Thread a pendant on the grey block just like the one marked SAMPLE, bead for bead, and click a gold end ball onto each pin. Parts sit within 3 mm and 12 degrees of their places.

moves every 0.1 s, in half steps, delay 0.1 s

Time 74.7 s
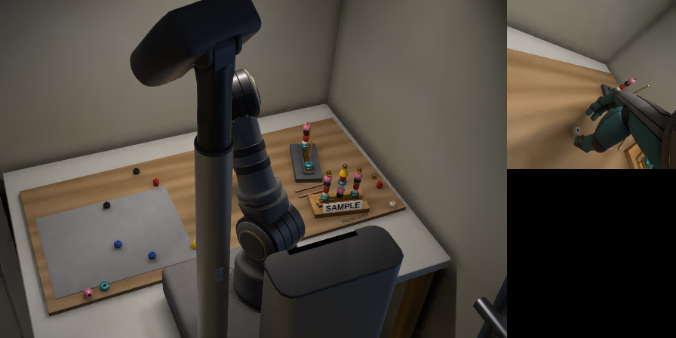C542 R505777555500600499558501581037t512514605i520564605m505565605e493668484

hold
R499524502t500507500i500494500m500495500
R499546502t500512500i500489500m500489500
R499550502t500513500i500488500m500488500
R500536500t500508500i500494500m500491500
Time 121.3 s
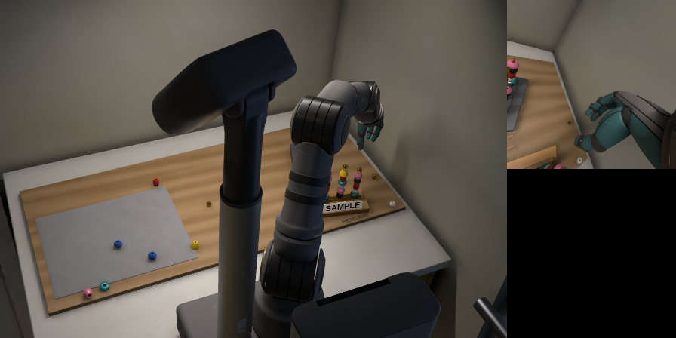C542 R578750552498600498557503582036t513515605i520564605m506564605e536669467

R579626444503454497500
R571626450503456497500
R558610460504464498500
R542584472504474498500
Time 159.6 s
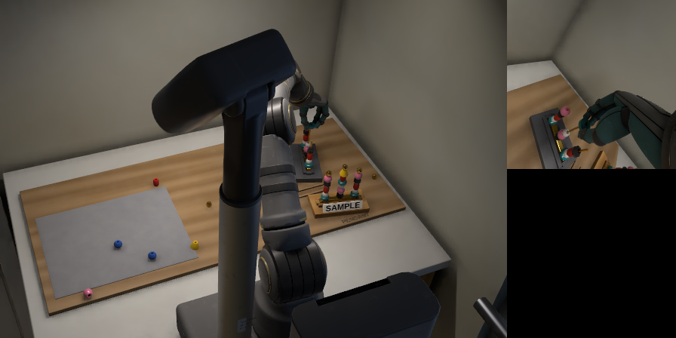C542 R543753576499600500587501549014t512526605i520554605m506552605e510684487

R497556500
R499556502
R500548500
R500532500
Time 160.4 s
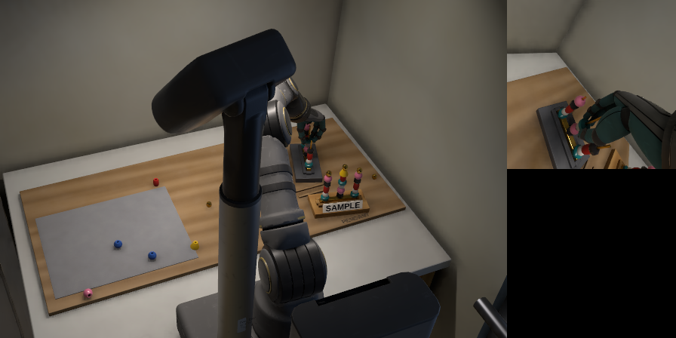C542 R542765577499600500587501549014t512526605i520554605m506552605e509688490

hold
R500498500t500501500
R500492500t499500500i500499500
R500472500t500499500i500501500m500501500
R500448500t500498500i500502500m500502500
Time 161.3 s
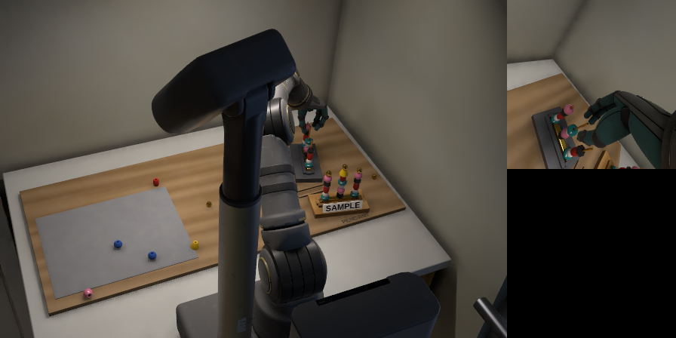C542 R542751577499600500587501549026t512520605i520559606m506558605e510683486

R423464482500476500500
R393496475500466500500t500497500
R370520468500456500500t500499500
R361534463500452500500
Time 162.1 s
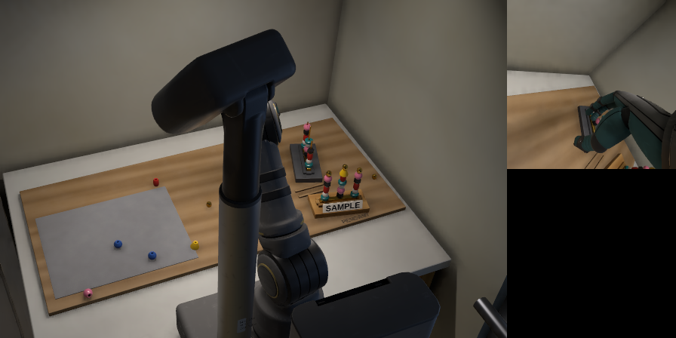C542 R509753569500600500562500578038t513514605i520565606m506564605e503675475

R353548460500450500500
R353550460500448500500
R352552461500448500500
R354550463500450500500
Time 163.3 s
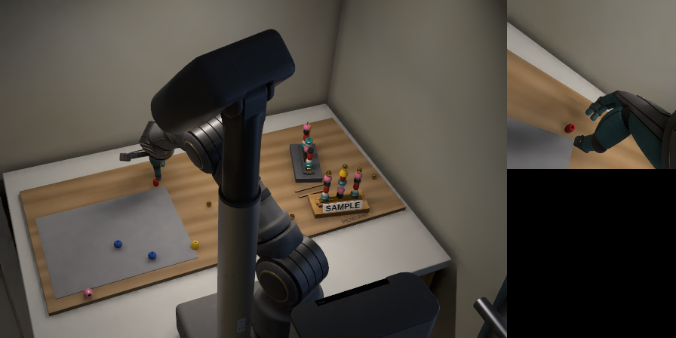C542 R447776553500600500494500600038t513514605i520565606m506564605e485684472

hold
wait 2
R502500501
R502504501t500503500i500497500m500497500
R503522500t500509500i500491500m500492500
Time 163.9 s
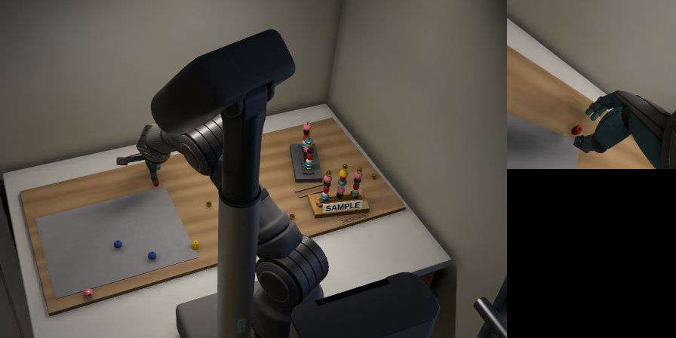C542 R447776553500600500493500600038t513514605i520565606m506564605e485684472

R504540498t500512500i500487500m500488500
R506544500t500512500i500487500m500488500
R504534501t500507500i500493500m500495500
Ri500496500m500495500
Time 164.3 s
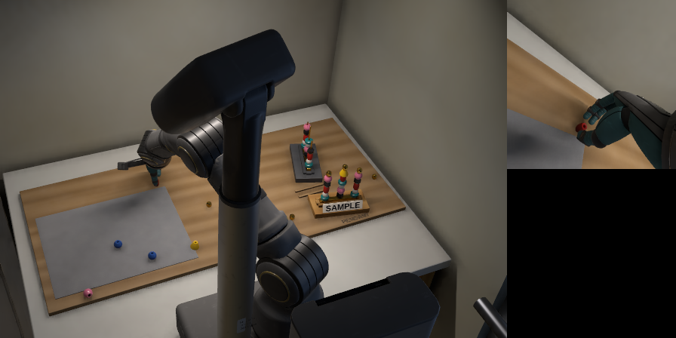C542 R447782552500600500493500600013t513526605i520551606m506552605e483687473

R502508501i500497499m500499499
Rt500506498i499495498m499496498
Rt501511497i499493498m499495498
Rt501511496
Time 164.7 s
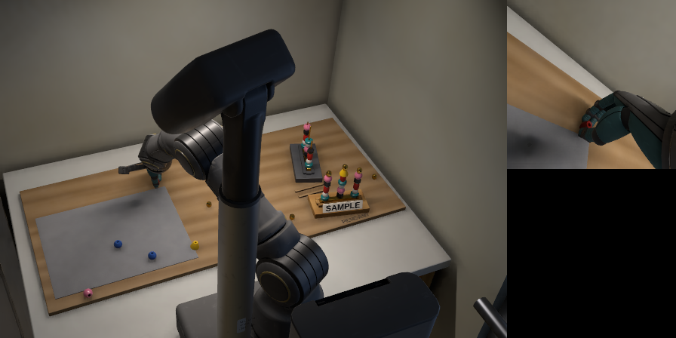C542 R447783553500600500493500600007t513528604i520548605m505549604e482688473

R503496500m500495498
R510480503t501510497i499494498m500494498
R523460507500504500500t501509497
R557446517499518502500m500495498
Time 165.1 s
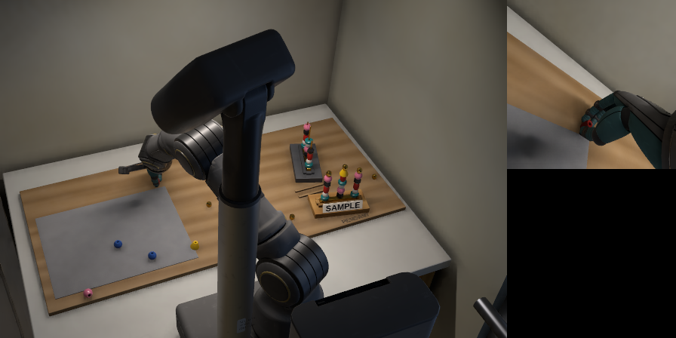C542 R447782553500600500493500600006t513529604i521547605m505548605e483686472

R594442525499530502500t501508497i498495498
R625444532500542500500t500507498i498496499m500496499
R642448536500548500500m500497499
R650450540498552499500
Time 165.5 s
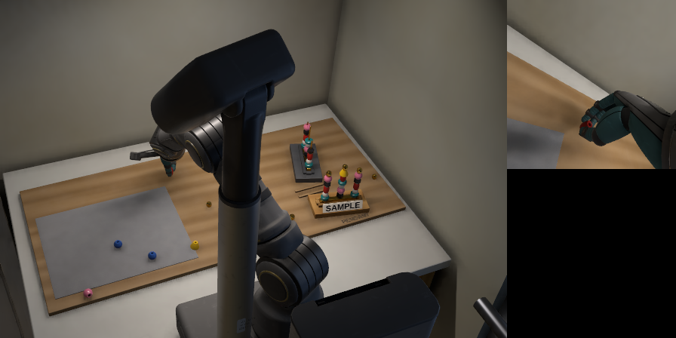C542 R461774556499600500508500600006t513529604i520547606m505548605e489680471

R652450540498552499500t501507498
R651450538498552499500t501506499i500497499
R648450536500552500500t500505499m500498499
R649450537500552500500t500504499i500498499
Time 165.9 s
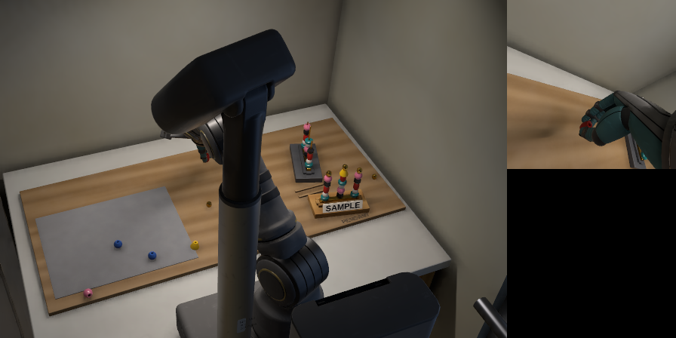C542 R484766562500600500534501594007t513528604i520547606m506548605e495677472

R648448539500552500500t500503499m500499499e543492521
R651448541500552500500t500502499i499499499
R653448542500552500500m500499500
R653450542500552500500t501505499m500498500
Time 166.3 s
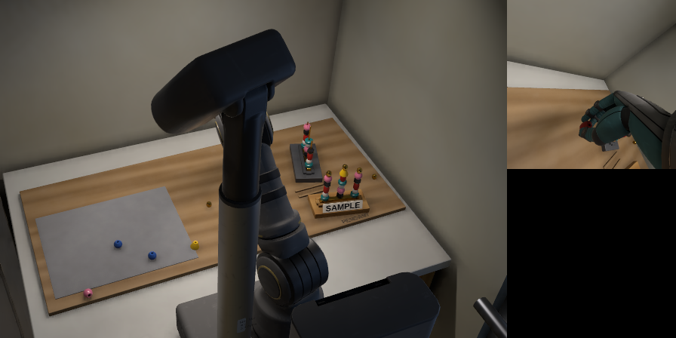C542 R506758568499600500559501581008t512528604i520547605m506549605e502676476

R653450542498552499500t501509498i499496499m500496499
R648450539498550499500t501511497i499495499m499495498
R639454536500548500500t501509497
R613468530500538500500t500506498m500496498
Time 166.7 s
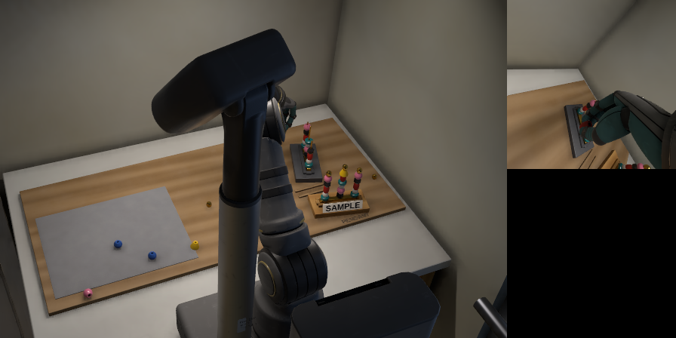C542 R529751574499600499578501562006t513529604i520547606m505549606e508679482

R581482522501528498500t500504499i499496499m500497499
R548492512t500503499i500497499m500498499
R523496507501508498500t500503499i500498499m500499499
Rt500502499i500499499
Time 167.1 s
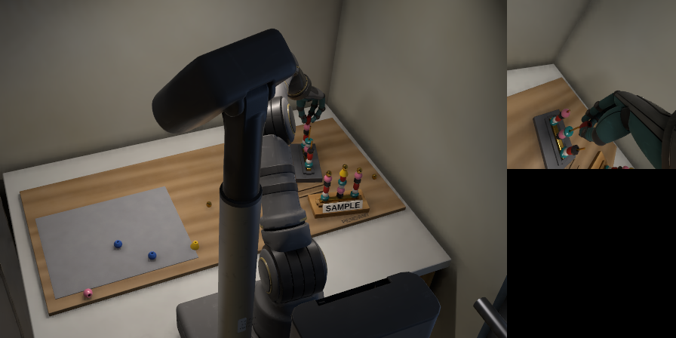C542 R542748577499600500587501550007t513528604i520547606m505548605e510683486

R504500501
Rt500505499i499498499m500498499
Rt501509498i499496499m500496499
R500500500t501512496i498494498m500495498
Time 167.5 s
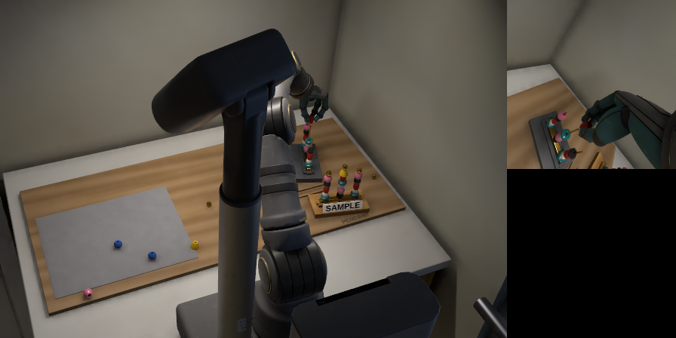C542 R542748577499600500587501549007t512528604i520547605m505549605e511683486

R496504502501500498500
R493510502501500496500t501509497i499495498
R496512502t501507498m499496498
R502514501
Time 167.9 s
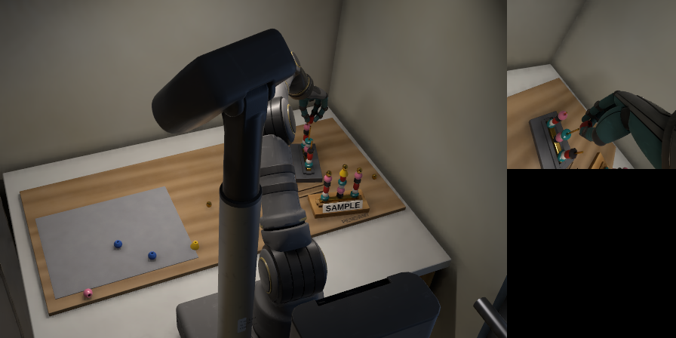C542 R542748577500600500587499549006t513529604i520547605m506548605e510683486

R507512501t501506498
R508510499i499496499
R508510499
R504512498t501508498
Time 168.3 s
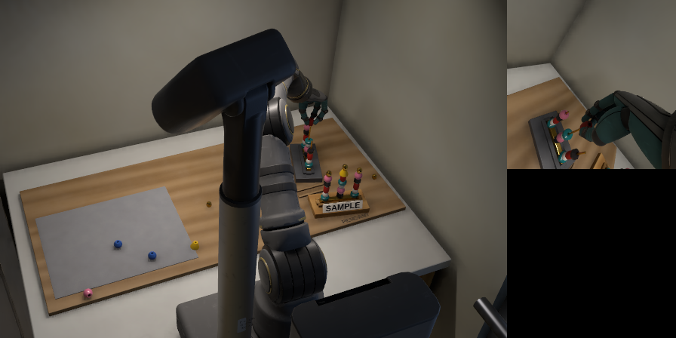C542 R543750577501600500587499549006t513529604i520547605m505548605e510684487

R503526500
R499542502
R499554502
R498556499t500507498
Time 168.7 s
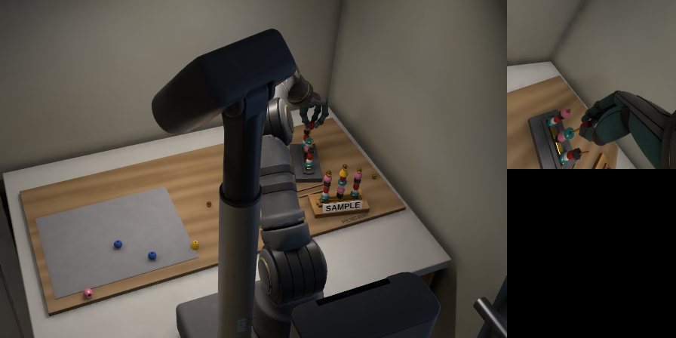C542 R543754577501600500587499549006t513529604i520547606m505548605e509685488

R500540500t500506498m501497499
Rt500505498m501498499
Rt500505499i499497499
Rt500505499
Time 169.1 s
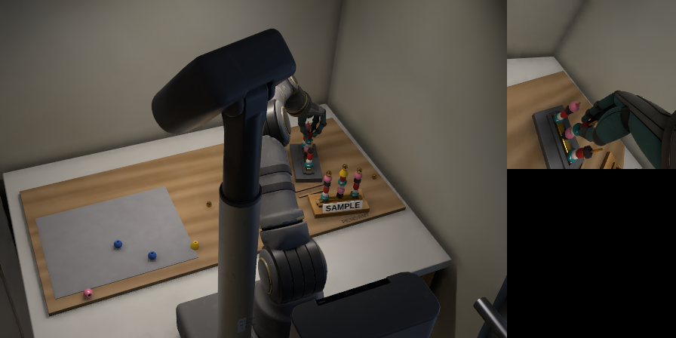C542 R543761577501600500587499549006t512528604i520547605m506548605e508687489

Rt501506498
hold
Rt501504499i499498499m500498500
Rt500501500i500499500m500499500
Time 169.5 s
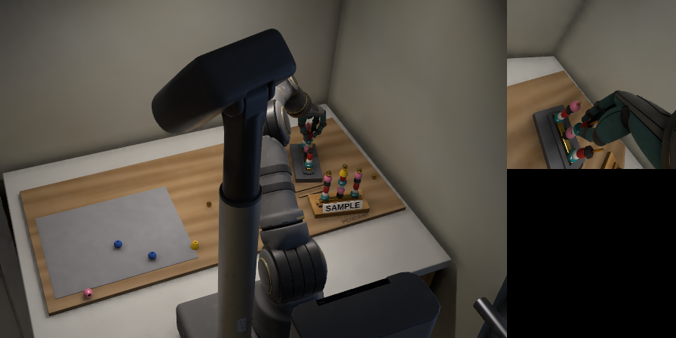C542 R543761577501600500587499549007t512528604i520547605m506549605e508687489

R500498500t500499500i500501500m500501500
R500496500t500499500i500501500
R500490500t500498500i500502500m500502500
R500474500t500498500i500503500m500503500
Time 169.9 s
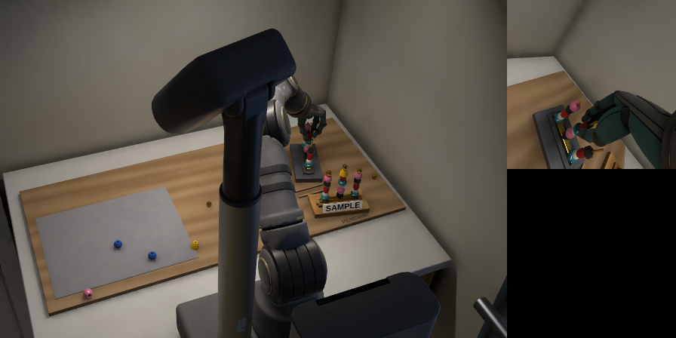C542 R543761577501600500587499549010t512526604i520548606m506550605e508687489

R501452498t500495500i500507500m500506500
R498426496t500490500i500513500m500511500
R494410492i500512500m500510500
R475422474499494502500
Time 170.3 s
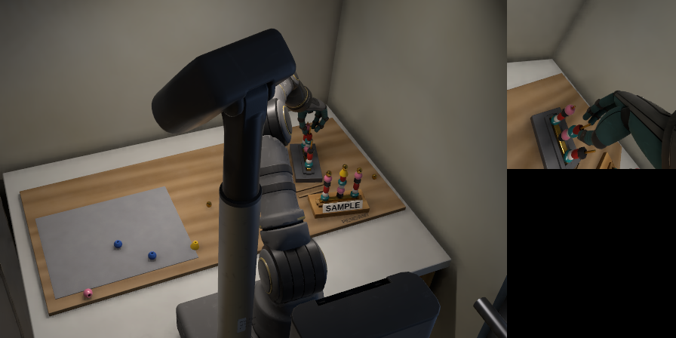C542 R543753577501600501587499549025t512520604i520558606m506558605e509684486

R456448453499486502500
R433486425499478502500
R417514406500472500500
R407534393500470500500t501500500
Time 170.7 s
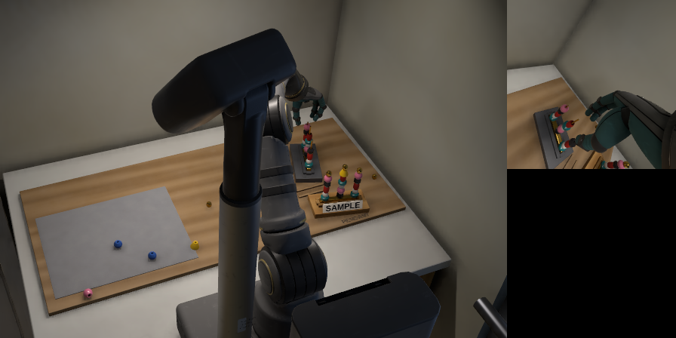C542 R536746570501600501583499555034t512516604i520563606m506562605e507675476

R403542389497468500500
R401546388497466500500
R398548388496466502500
R398550388499466502500
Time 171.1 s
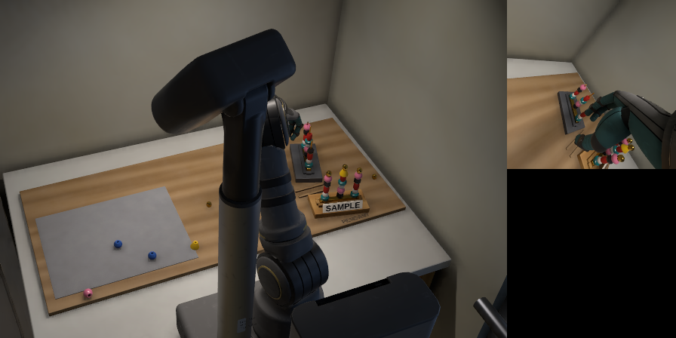C542 R523751556501600501574498567034t513516604i520563606m506562605e506669465

R400552389499466502500
R400552389499466502500
R398552388496466502500
R400550386496466502500
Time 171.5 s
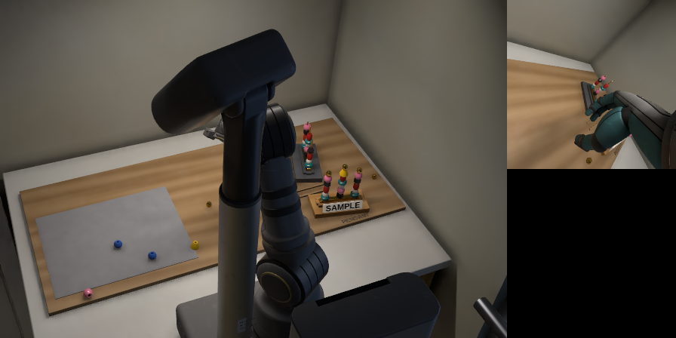C542 R505759537501600501559499581034t513516604i520563606m506562605e508664453

R400550386497466500500
R402550386499466502500
R404550387499466502500
R409548391499468502500
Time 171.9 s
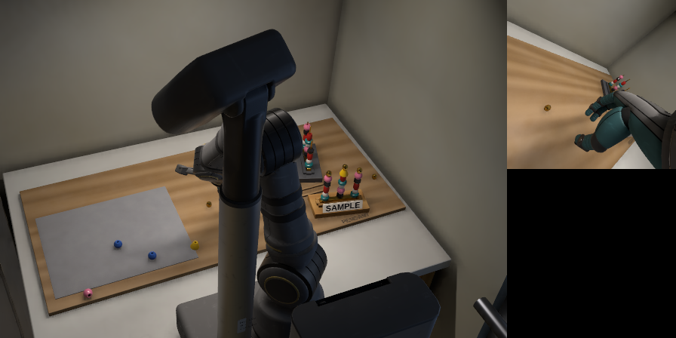C542 R490767519500600500544499590034t513516604i520563606m506562605e508663448

R416546398499470502500
R433542418499476502500
R454538443499482502500
R475528468
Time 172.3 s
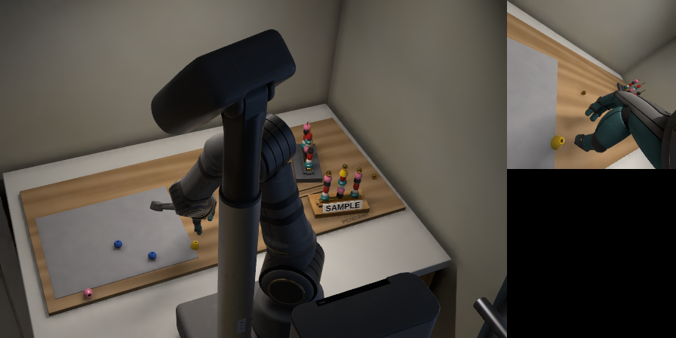C542 R477774504500600500530500595034t513516604i520563606m506562605e504664446

R489516485
hold
hold
hold
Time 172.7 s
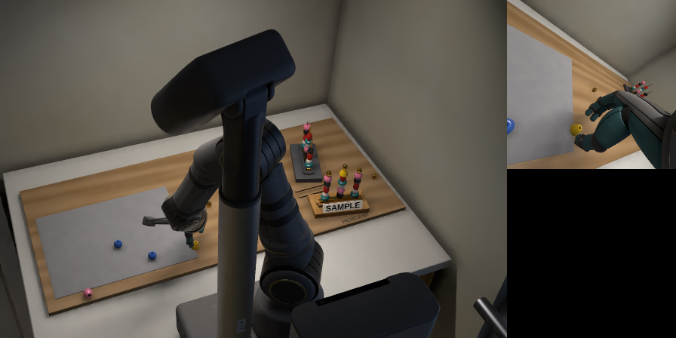C542 R475777501500600500527500596034t513516604i520563606m506562605e502664446

hold
hold
hold
R502500504
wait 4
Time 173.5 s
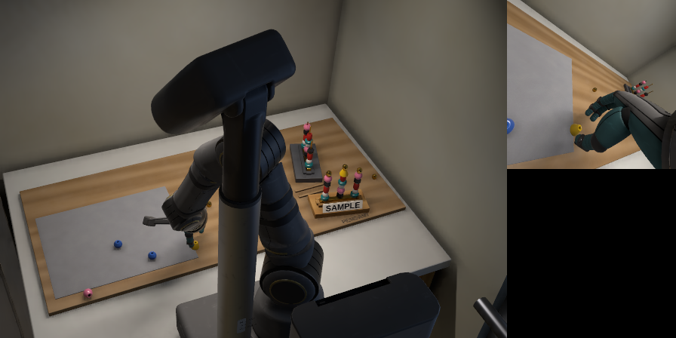C542 R475777502499600500527500596034t513516604i520563606m506562605e502664446

Rt500499500i500501500
Rt500494501i499508501m499492496
Rt500484501i497516501m498482483
Rt500478500i495522499m499476467
Rt500480498i494517497m501483463
Ri495510497m501492478
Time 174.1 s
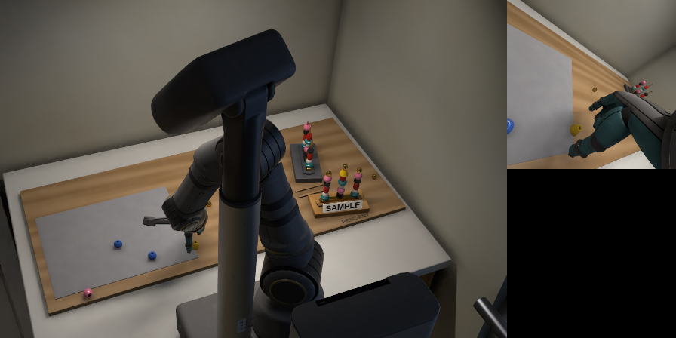C542 R475777502499600500527500596054t513495605i516585605m505538574e502664446

Rm500499490
Rm500500496
hold
Rt500499500
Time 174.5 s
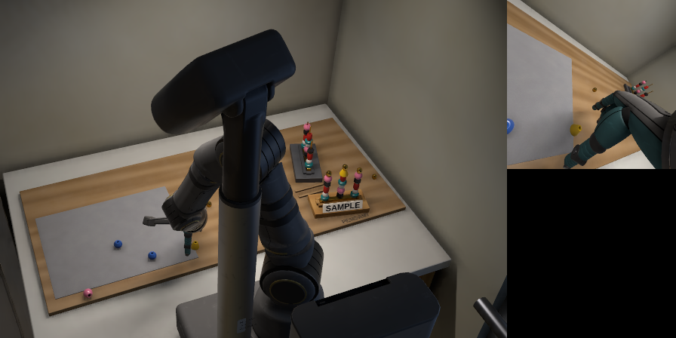C542 R475777502499600500527500596059t513490603i513586605m505537563e502664446

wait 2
R503500503496504505500t500502501i500497501
R503502505494510508500t500508502i500492498
R505506507491514511500t500510498i500488491
R505510507490514512500t500512493i500489488
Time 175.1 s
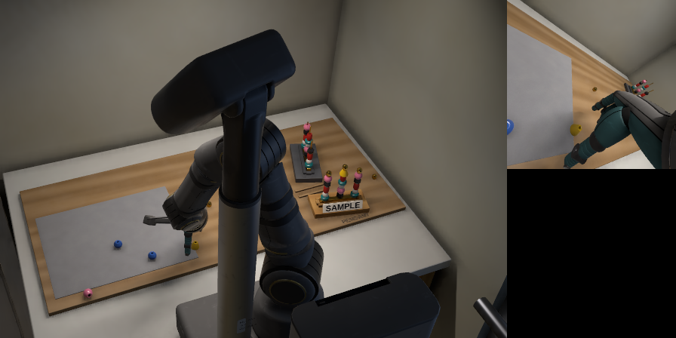C542 R475777502497600498529503596051t513494605i513579605m505537562e502664446

R505518507491512511500t500511488i500491488
R505524504492510509500t500510488i501490494
R503532503t500511492i500497497
R500538503t500506496i500497499
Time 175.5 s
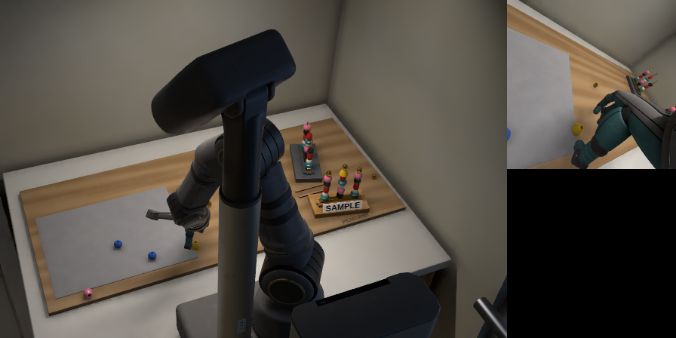C542 R475780502492599494535509593030t513509593i513566592m505537562e500665448

R500538503i500498500
R500536503499500502500i500499500
R502528501t500503499i500497499m500500499
R502520501t500501500i500499500m501500500
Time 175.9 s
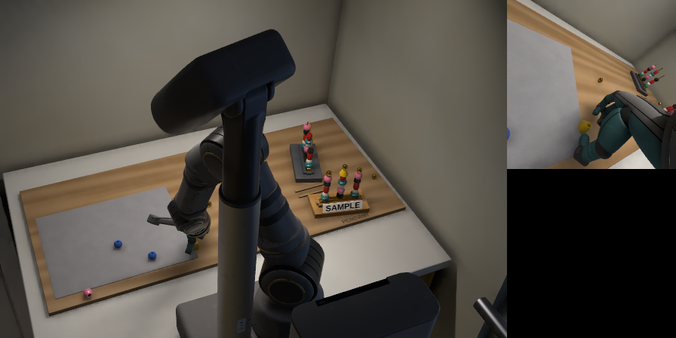C542 R475786502491599493536510593024t513514590i513564592m505537562e493668449

R502512501i500498500m500500499
Rt501503500i501495499m500500498
Rt501500500i500499500m499500500
Rt501501500i500502501m500500501
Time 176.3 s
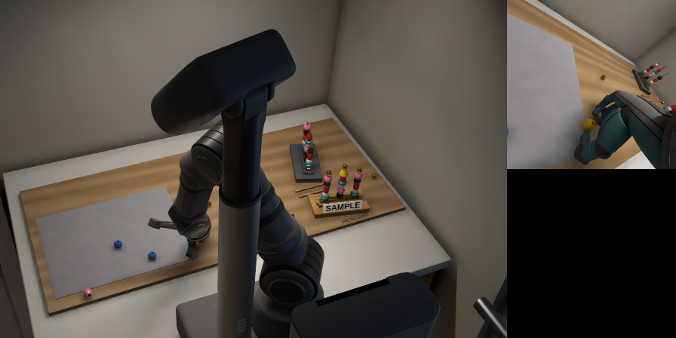C542 R475788503490599493536510593020t513516590i514560591m505537561e492669449

hold
Ri499504501
Rt500502500i500499501
Rt501508500i501492501
Rt500512500i501489501
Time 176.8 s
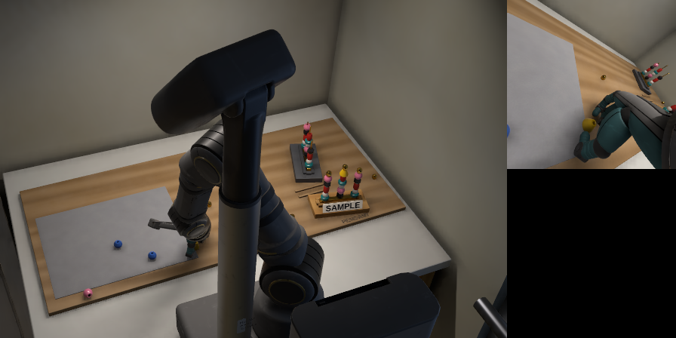C542 R475788503490599493536510593017t514518590i514559591m505537562e492669449

Rt500508500i500494501
Rt500501499i500500499m500500499
Rt500500499i500500499m500500497
Rt500501499i500498499
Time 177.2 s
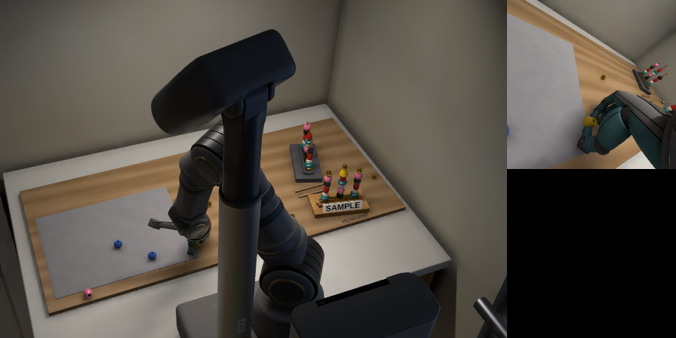C542 R475788502490599493536510593008t514525590i515554591m505537561e492669449

Rm500500497
Rt500503499i500497499m500500497
hold
Rm500500497
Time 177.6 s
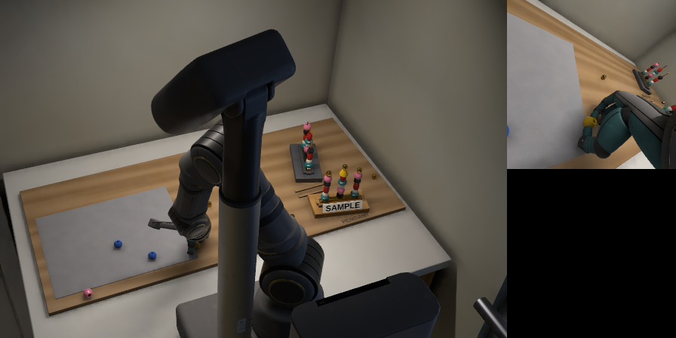C542 R475788502490599493536510593007t514526590i515553591m505537557e492669449

hold
Rm500500498
R502496501i501497499m500501498
R502490501
R502480501
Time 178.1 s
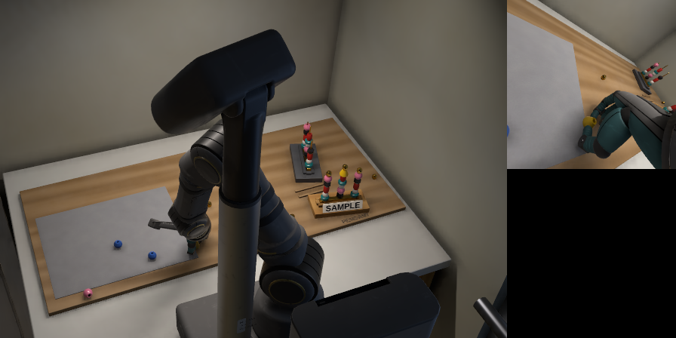C542 R475788502490599493536510593007t514526590i515553591m505537554e492669449

R502470501m500500501
R502466501
R503466500
R502476501
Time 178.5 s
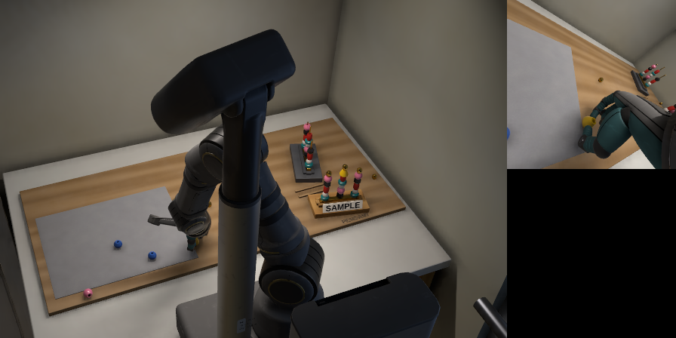C542 R475783503490599493536510593007t514526590i515553591m505538555e497666448

hold
R502494501
hold
hold
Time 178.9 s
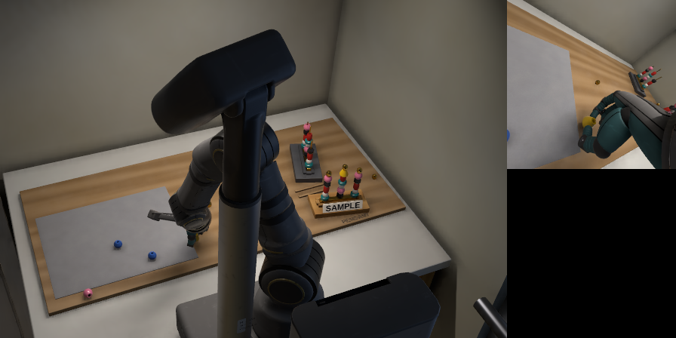C542 R475781502490599493535510593007t514526590i515553591m505538555e499665448

hold
R509486511500502500500
R520472522500506500500
R544460550500514497500
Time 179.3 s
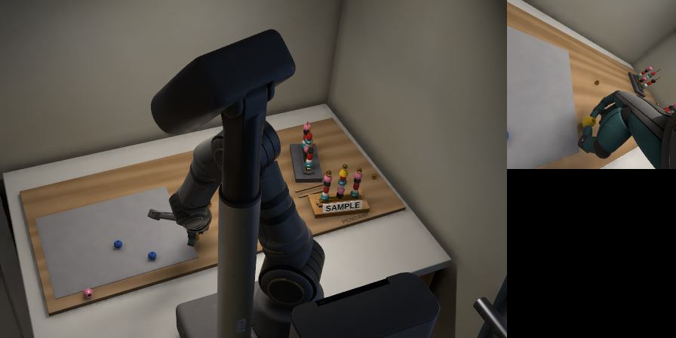C542 R476780503490599493536510593007t514526590i515553591m505538555e501665448

R569456577501520496500
R589454599501526496500
R599454612501528496500
R603454616501530496500
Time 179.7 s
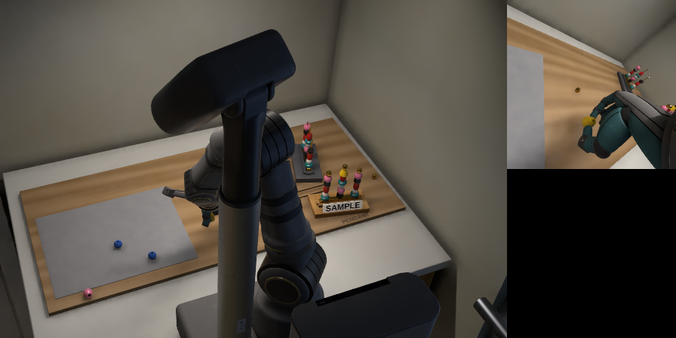C542 R488773516491599494547509588007t514526590i515553591m505538555e506664451

R606454616502530494500
R606452616502532494500t501503499i500497499
R608452617502532494500
R608452617502532494500m500500499
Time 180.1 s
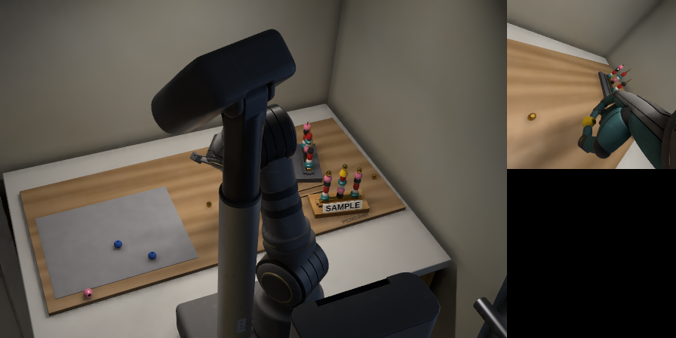C542 R504766534493600496561507579007t515526590i515552591m505538555e507665456

R607454619502530494500
R605454617502530494500
R605454617502530494500
R605456615504530495500
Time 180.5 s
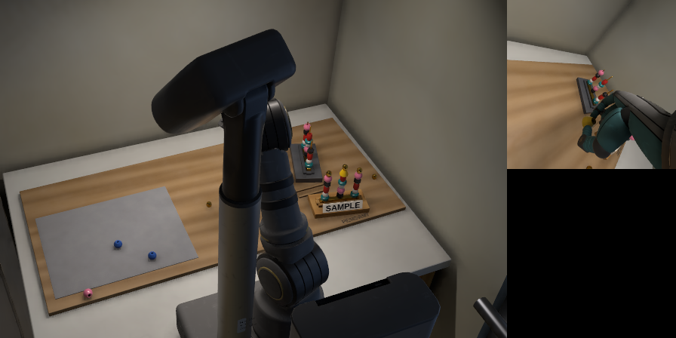C542 R520759551496600497573505568007t515526590i515552591m505538554e506669466

R606456610504530495500
R603456608504530495500
R595458601502528494500
R578468584501522496500
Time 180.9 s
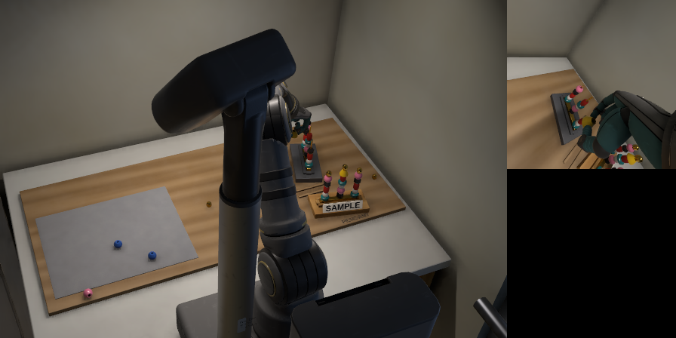C542 R536752568498600499583502555007t515526590i515552591m505538554e508676479

R556482563503516497500
R533492538
hold
hold
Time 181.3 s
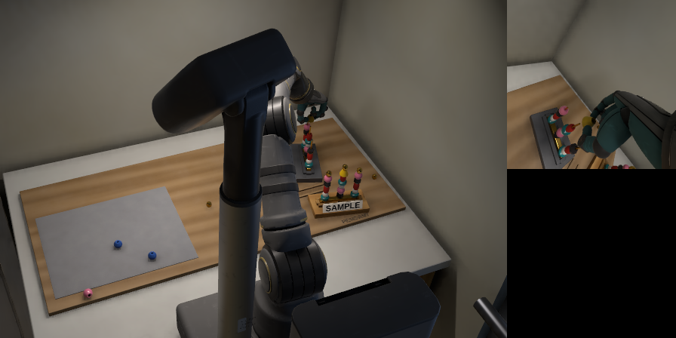C542 R543750576499600500587501550007t515526590i515552591m505538554e511682486

hold
hold
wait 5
R496514502496500499500
R490528505493500496500
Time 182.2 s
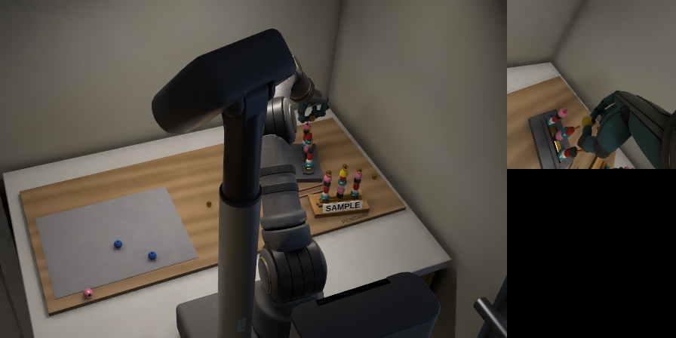C542 R543750576499600500587500549007t515526590i515552591m505538554e511682486

R495532506
R502528504
R509518502
R513512500
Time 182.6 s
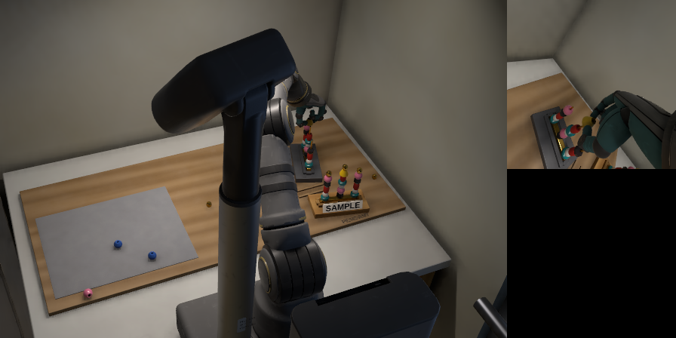C542 R542754577501600497587501549007t515526590i515552591m505538554e510685488

R510510501
R506512500
R502522501
R499530502
